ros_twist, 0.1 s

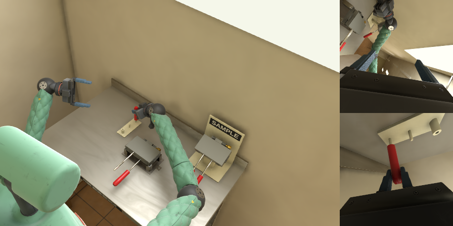R 870 347 108, 14 79 -60, -98 17 0, 23. L 642 461 320, 45 -89 0, 35 18 92, 110. Camera -50 -414 1348, 60 35 -72, 59 -80 10

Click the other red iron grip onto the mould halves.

right_twist: {linear: {x: -0.030, y: -0.013, z: 0.135}, angular: {x: -0.09, y: -0.11, z: 0.08}}
right_gripper: {position: 0.000}
left_twist: {linear: {x: 0.000, y: 0.000, z: 0.000}, angular: {x: 0.00, y: 0.00, z: 0.00}}
left_gripper: {position: 0.110}
